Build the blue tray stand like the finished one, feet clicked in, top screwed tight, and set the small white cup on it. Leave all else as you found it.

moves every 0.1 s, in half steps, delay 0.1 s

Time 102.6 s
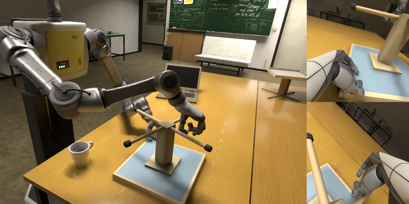C522 R539599413499600500598501480005t517535622i518566624m506547580r489543572e428566406 L508643465487566426402500518009t517467622i518431624m507453580r489457571e449617585

R359500454
R353500498
R363500548
R381500587 Lt500501500
R417502622 Lr499499503
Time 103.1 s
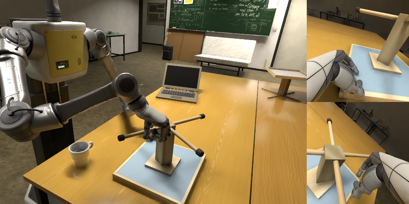C522 R507599403502600499598498480005t517535622i518566624m506547580r489543572e398578388 L507643465487567426402500518009t517467622i518431624m507453580r490457571e449617585

R457502644
R507500650
R551500642e600504573
R593500619e613484578
R622498585 Lt500501501
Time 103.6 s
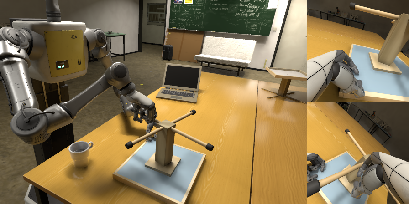C522 R497600440501600500598499480005t517536622i518566624m506547580r489543572e406586399 L507643465487566426402500518009t517467622i518431624m507453580r489457571e449617585

R641498540e598462579 Lr501499503
R645498496
R634498448
R614498408 Lt500501501r500500504
R578498371
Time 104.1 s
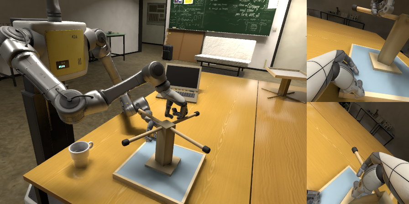C522 R529600449498600500598502480005t517536622i518566624m506547580r489543572e430574417 L508643465487566426402500518009t517467622i518431624m507453580r490456571e449617585

R539498355
R500498362
R472498384
R459500412
R459500441e462506454
